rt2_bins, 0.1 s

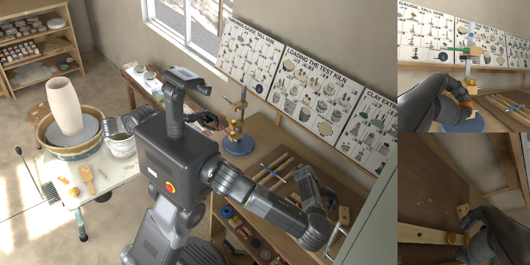R 409 -458 69, -18 -31 -93, 87 -50 0, 36, tips 15 21 124, 23 72 125, 7 72 126, -10 40 66, -22 39 60. L 406 175 155, 20 -84 -51, -84 12 -53, 9, tips 15 -35 125, 24 -59 125, 7 -59 126, -10 -42 58, -22 -41 52. Base. Camera -604 -685 1315, 53 51 -67, 69 -72 0

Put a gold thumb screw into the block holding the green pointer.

0 127 128 122 128 128 128 159 128 128 128 128 128 128 128 128 128 128 128 128 128 128 128 128 128 128 128 128 128 255 128 128 128 128 128 128 128 128 128 128 128 128 128 128 128 128 128 128
